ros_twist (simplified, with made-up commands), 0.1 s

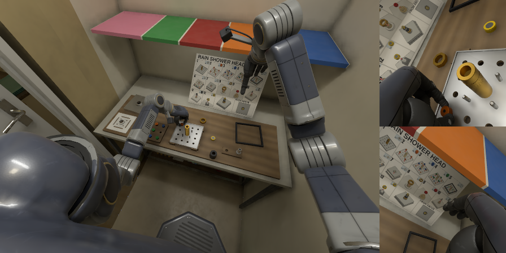R 591 17 372, 0 0 -100, 100 0 0, 96, tips 15 -12 123, 21 106 124, 4 106 125, -13 107 122, -28 104 102. L 558 269 43, 1 0 -100, -77 64 -1, 3, tips 16 -34 123, 16 -58 125, 7 -45 63, -10 -43 56, -22 -42 51. Camera 102 30 689, 56 24 -79, 39 -92 0

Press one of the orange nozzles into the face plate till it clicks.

right_twist: {linear: {x: 0.000, y: 0.000, z: 0.000}, angular: {x: 0.00, y: 0.00, z: 0.00}}
right_gripper: {position: 0.096}
right_thumb: {thumb_x: 0.000, thumb_y: 0.000, thumb_z: 0.000}
right_index: {index_x: 0.000, index_y: 0.000, index_z: 0.000}
right_middle: {middle_x: 0.000, middle_y: 0.000, middle_z: 0.000}
right_ring: {ring_x: 0.000, ring_y: 0.000, ring_z: 0.000}
right_little: {little_x: 0.000, little_y: 0.000, little_z: 0.000}
left_twist: {linear: {x: -0.008, y: -0.003, z: -0.011}, angular: {x: 0.00, y: 0.00, z: 0.00}}
left_gripper: {position: 0.000}
left_thumb: {thumb_x: 0.000, thumb_y: 0.000, thumb_z: 0.000}
left_index: {index_x: 0.000, index_y: 0.000, index_z: 0.000}
left_middle: {middle_x: 0.000, middle_y: 0.000, middle_z: 0.000}
left_ring: {ring_x: 0.000, ring_y: 0.000, ring_z: 0.000}
left_little: {little_x: 0.000, little_y: 0.000, little_z: 0.000}
